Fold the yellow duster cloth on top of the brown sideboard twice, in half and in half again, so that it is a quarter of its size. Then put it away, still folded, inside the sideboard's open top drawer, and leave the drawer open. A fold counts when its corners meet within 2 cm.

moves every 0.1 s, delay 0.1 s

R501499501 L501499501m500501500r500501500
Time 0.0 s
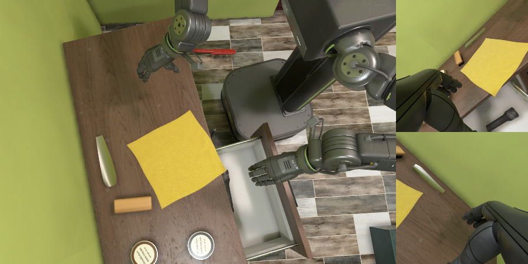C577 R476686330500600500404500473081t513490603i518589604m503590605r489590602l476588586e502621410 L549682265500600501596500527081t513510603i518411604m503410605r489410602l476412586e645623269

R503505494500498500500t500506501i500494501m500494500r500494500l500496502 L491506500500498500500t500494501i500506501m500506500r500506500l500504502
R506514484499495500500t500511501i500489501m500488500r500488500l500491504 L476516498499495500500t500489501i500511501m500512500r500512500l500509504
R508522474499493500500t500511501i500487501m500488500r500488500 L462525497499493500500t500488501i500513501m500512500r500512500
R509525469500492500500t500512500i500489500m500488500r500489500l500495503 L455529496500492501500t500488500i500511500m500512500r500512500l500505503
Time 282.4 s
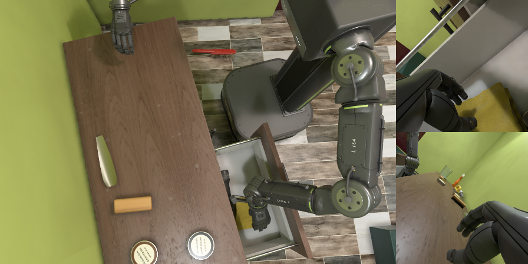C577 R447713366505588452509452413030t513518605i517561605m504560605r489561602l477563592e495650439 L556773224500600496466504594027t513480605i518440605m503440605r490440602l477437592e600675247

L520504490500489500500t500492498i499502499m500501499
Lt500498500i500501500m500501500
L502500499t500495499i500504500m500502500
Lt501492497i500505499m500503499
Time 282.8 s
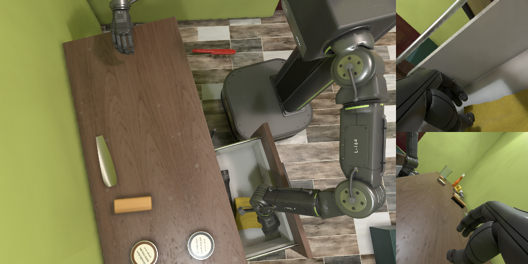C577 R447712366505588452509452413030t513518605i517561605m504560605r489561602l477563592e495650439 L564775220500600496452503588019t513474604i517443605m504443605r490443602l477441592e602675247

Lt500504500i500501500m499500500
L501500501i500498501m500499501
L503505500499500500500m500499501
L504511499498500499500t499503501
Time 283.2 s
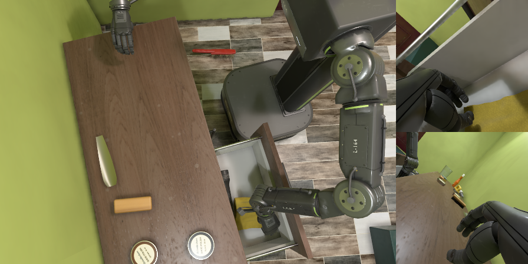C577 R447713366505588452509452413030t513518605i517561605m504560605r489561602l477563592e495650439 L564775219500600496452503588018t513475603i517445605m503444605r490443602l477441592e602675247

L504513499
L502513499
L501510500
L501508500
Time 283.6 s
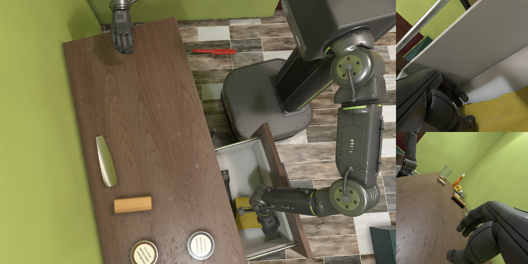C577 R447713366505588452509452413030t513518605i517561605m504560605r489561602l477563592e495650439 L565779219501600495452505588022t512478604i517443606m503444606r490443602l477441592e600678247

hold
L500502501
hold
hold
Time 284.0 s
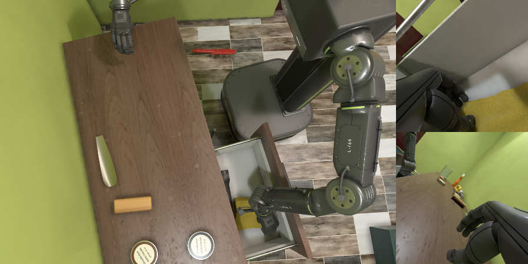C577 R447713366505588452509452413030t513518605i517561605m504560605r489561602l477563592e495650439 L565782219501600495452505588022t512478604i517443606m503444606r490443602l477441592e599680248

L501499501
hold
hold
Lt501500501
L500500501
L500501501
hold
Lt500501500
L501500500
hold
Lt500502500
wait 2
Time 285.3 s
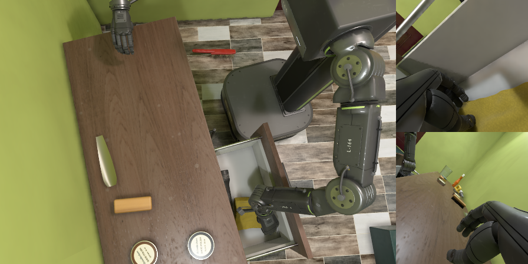C577 R447713366505588452509452413030t513518605i517561605m504560605r489561602l477563592e495650439 L565782219501600495452505588022t513477604i517443606m503444606r490443602l477441592e599680248

hold
L500501501t501501500
hold
hold
hold
hold
Lt500502500
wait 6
L501501500
Lt501502501
hold
hold
L500501501501500501500
L500501500502500501500
L501501500503500502500
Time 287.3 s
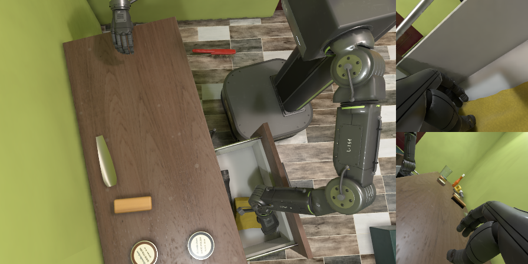C577 R447713366505588452509452413030t513518605i517561605m504560605r489561602l477563592e495650439 L565782219501600495452505588022t513478604i517443606m503444606r490443602l477441592e599680248

hold
L500501501t500498500i500503500m500501500r500505500l500505500
L499501502t500492498i500506499m500503499r500507500l500507500
Lt501486496i500508497m500504498l500507500
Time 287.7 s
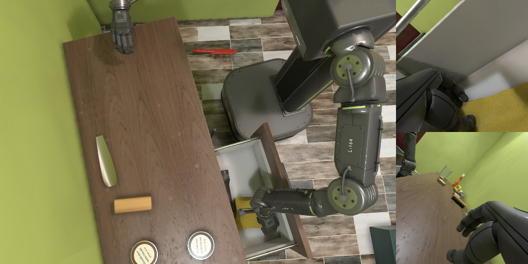C577 R447713366505588452509452413030t513518605i517561605m504560605r489561602l477563592e495650439 L565782219499600498452501588020t513477604i517445606m503444605r490446602l477444592e600679248

Li500507498m500504499r500504500
L500500501t501494499i500503500
Lt500500501i500500501
Lt500503501r500502500l500502500
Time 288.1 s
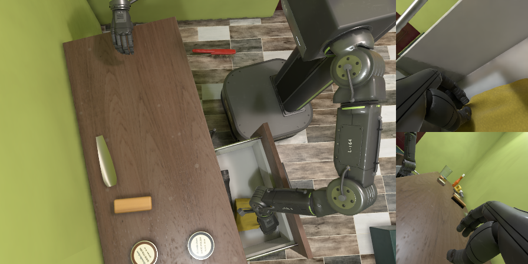C577 R447713366505588452509452413030t513518605i517561605m504560605r489561602l477563592e495650439 L565782219499600498452502588003t514466601i517451604m503448604r490451602l477449592e600679248

Lt499503501r500503500l500503500
Lt499504501
Li500499501
Lt500504502i500498501m500500501r500499500l500499500
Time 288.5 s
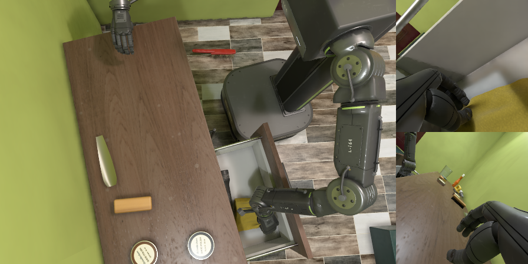C577 R447713366505588452509452413030t513518605i517561605m504560605r489561602l477563592e495650439 L565782219499600498452502588007t513469603i517451605m503449604r490454602l477452592e600679248

L501499501t500506502i500496501m500497501r500495500l500495500
L501498501t500509501i500493500m500495500r500490500l501494500
Lt500509501i500493500m500494500r500490500l500491500
L500498500t499508501
L500497500t499506500l500495500
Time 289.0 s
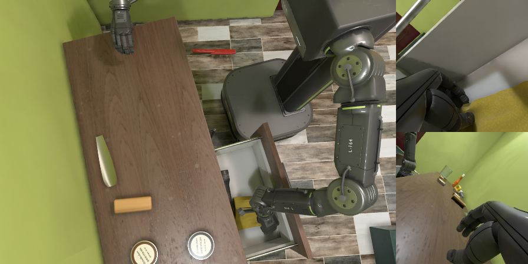C577 R447713366505588452509452413030t513518605i517561605m504560605r489561602l477563592e495650439 L565782219499600498452501588021t513477604i517444605m503443605r490444602l477444592e600679248

L500495501
L500491501t500502500
L500485500t500499500
L499479498
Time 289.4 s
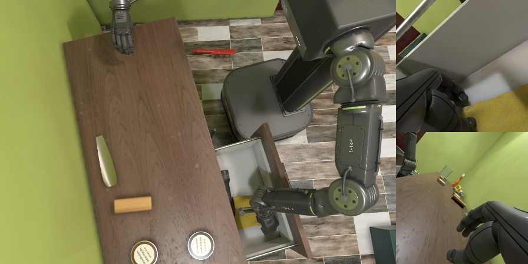C577 R447713366505588452509452413030t513518605i517561605m504560605r489561602l477563592e495650439 L565780219499600498452502588027t512481604i517442605m503442605r490442602l477440592e601677247

L498481498
L499487499t500499500
hold
hold
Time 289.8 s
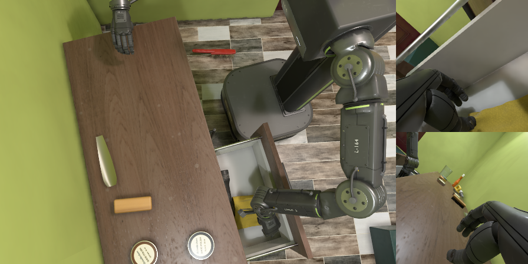C577 R447713366505588452509452413030t513518605i517561605m504560605r489561602l477563592e495650439 L564775218499600498452502588025t512480604i517442605m503442605r490442602l477440592e603675247

hold
L493498498501508500500
L486496495501515499500
L481495493501520499500
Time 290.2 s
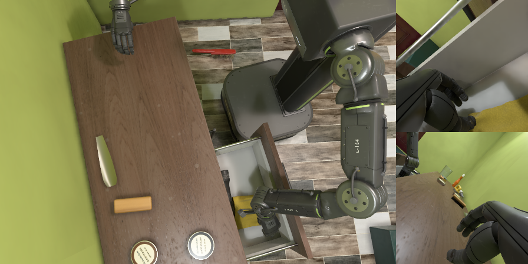C577 R447713366505588452509452413030t513518605i517561605m504560605r489561602l477563592e495650439 L563774218499600498457501590025t512479604i517442605m503442605r490442602l477440592e603674246

L480494493502522500500
L480494493502522500500
L479494493502522500500
L479494493501522500500
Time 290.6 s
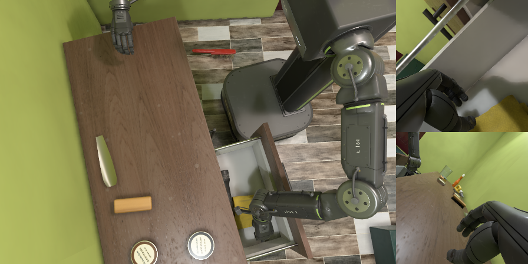C577 R447713366505588452509452413030t513518605i517561605m504560605r489561602l477563592e495650439 L556773216500600501479499598025t512479604i517442605m503442605r490442602l477440592e603673246

L481494494501521500500
L487495496501515500500
L494497499
hold
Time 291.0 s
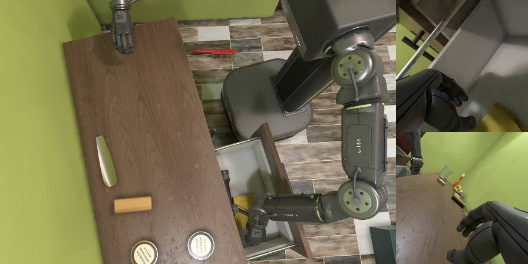C577 R447713366505588452509452413030t513518605i517561605m504560605r489561602l477563592e495650439 L549771213501600503504497600025t512479604i517442605m503442605r490442602l477440592e603673246

hold
hold
L506486508502500501500
L511473515504501501500t500503500i500497500m500497500r500497500l500497500
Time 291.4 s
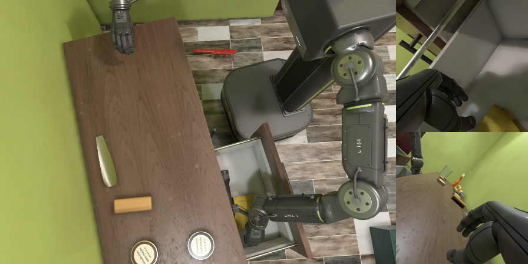C577 R447713366505588452509452413030t513518605i517561605m504560605r489561602l477563592e495650439 L549771213501600503505497600025t512479604i517442605m503442605r490442602l477440592e603673246

L513460521506504501500t500509500i500491500m500491500r500491500l500491500
L511453522506507500500t500514500i500486500m500486500r500486500l500486499
L508448522506511499500t500515500i500486500m500486500r500485500l500488499
L506446521506515499500
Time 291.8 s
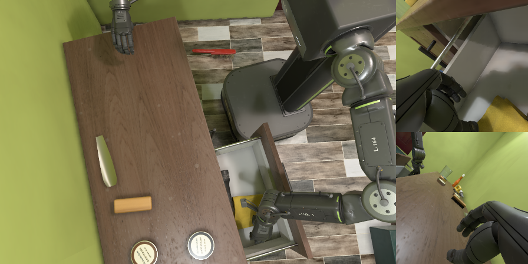C577 R447712366505588452509452413030t513518605i517561605m504560605r489561602l477563592e495650439 L553757220500600509511491599046t512490604i517431606m503431605r489431602l477429592e611663245

L503446522504517499500
L500448522503519499500i500498500l500499500
L496452522501519500500l500499500e524480509
L493455522500519500500l500498500
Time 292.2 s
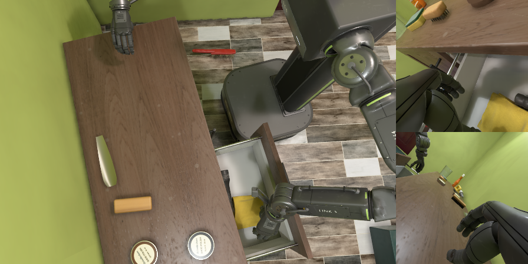C577 R447713366505588452509452413030t513518605i517561605m504560605r489561602l477563592e495650439 L554738228504599513531487594060t512497604i518425606m503425605r489424602l477424591e622651248

L491459523499519501500
L490461523498520501500
L489464523498519501500
L489466523498519502500
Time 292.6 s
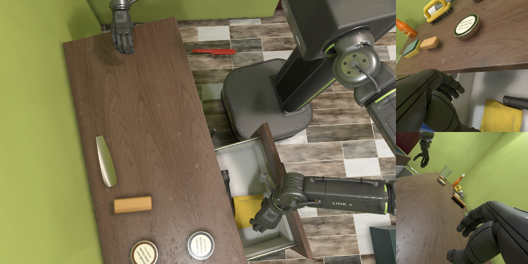C577 R447713366505588452509452413030t513518605i517561605m504560605r489561602l477563592e495650439 L550722236506599509555489583061t512497604i518424606m503425605r489424602l477424591e630645251

L487469524498519502500
L486471524498519503500
L483473526498519503500
L480474526497518504500
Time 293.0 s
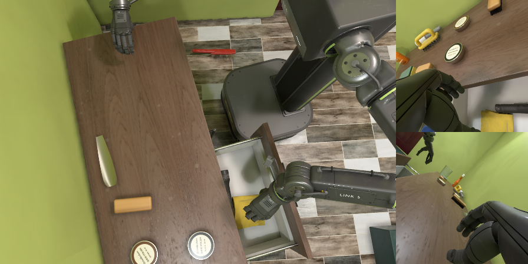C577 R447713366505588452509452413030t513518605i517561605m504560605r489561602l477563592e495650439 L545713243505600505571493570061t512497604i518424606m503425605r489424602l477424591e632643253

L477476527497518504500
L475478527497518505500
L473480527497518506500
L474482526497517506500
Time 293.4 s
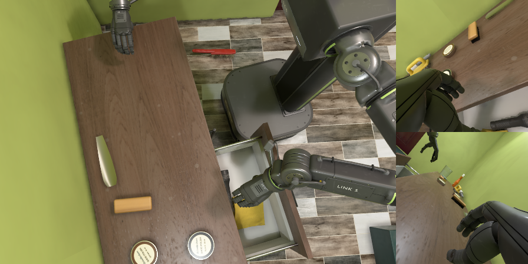C577 R447713366505588452509452413030t513518605i517561605m504560605r489561602l477563592e495650439 L535704254499600500586500550061t512497604i518424606m503425605r489424602l477424591e629644251

L482488519498512505500
hold
hold
hold
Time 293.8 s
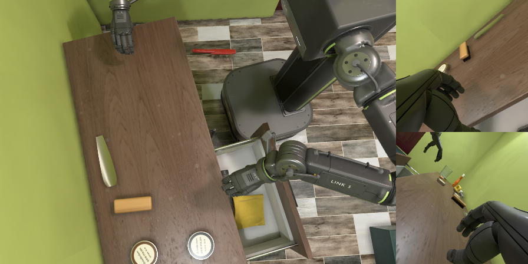C577 R447713366505588452509452413030t513518605i517561605m504560605r489561602l477563592e495650439 L530701258495600498591505541061t512497604i518424606m503425605r489424602l477424591e627646250

hold
hold
hold
hold
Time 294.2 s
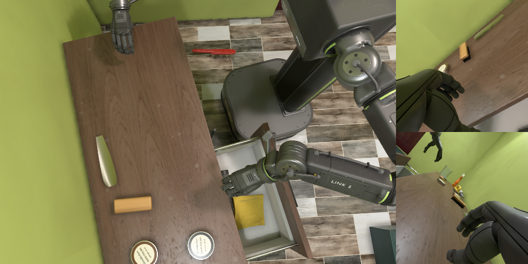C577 R447713366505588452509452413030t513518605i517561605m504560605r489561602l477563592e495650439 L530701258495600499591505541061t512497604i518424606m503425605r489424602l477424591e627646250

L501500500
hold
hold
hold
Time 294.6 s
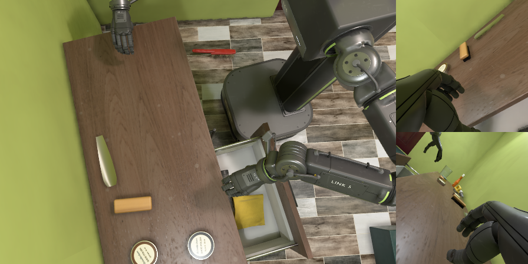C577 R447713366505588452509452413030t513518605i517561605m504560605r489561602l477563592e495650439 L530701258495600499591505541061t512497604i518424606m503425605r489424602l477424591e627646250

done
